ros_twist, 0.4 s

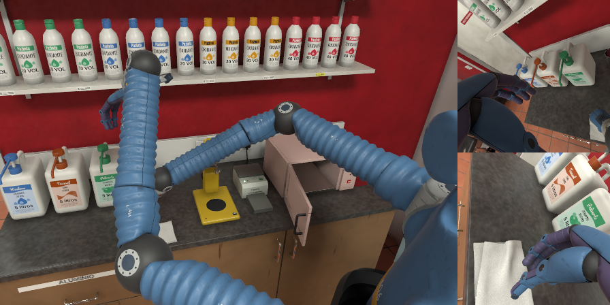R 913 -120 957, -3 1 -100, 100 4 -3, 31, tips 15 18 145, 23 64 142, 6 65 142, -11 66 137. L 874 -70 1377, 0 0 -100, -100 0 0, 116, tips 15 27 139, 23 -111 142, 6 -111 142, -10 -112 137. Camera 176 569 1821, 42 -76 -50, -87 -49 3

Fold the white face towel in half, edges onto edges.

right_twist: {linear: {x: 0.026, y: 0.055, z: -0.027}, angular: {x: -0.01, y: 0.03, z: -0.71}}
right_gripper: {position: 0.032}
right_thumb: {thumb_x: 0.000, thumb_y: 0.000, thumb_z: 0.000}
right_index: {index_x: 0.000, index_y: 0.000, index_z: 0.000}
right_middle: {middle_x: 0.000, middle_y: 0.000, middle_z: 0.000}
right_ring: {ring_x: 0.000, ring_y: 0.000, ring_z: 0.000}
left_twist: {linear: {x: 0.000, y: 0.001, z: 0.000}, angular: {x: 0.00, y: 0.00, z: 0.00}}
left_gripper: {position: 0.116}
left_thumb: {thumb_x: 0.000, thumb_y: 0.000, thumb_z: 0.000}
left_index: {index_x: 0.000, index_y: 0.000, index_z: 0.000}
left_middle: {middle_x: 0.000, middle_y: 0.000, middle_z: 0.000}
left_ring: {ring_x: 0.000, ring_y: 0.000, ring_z: 0.000}
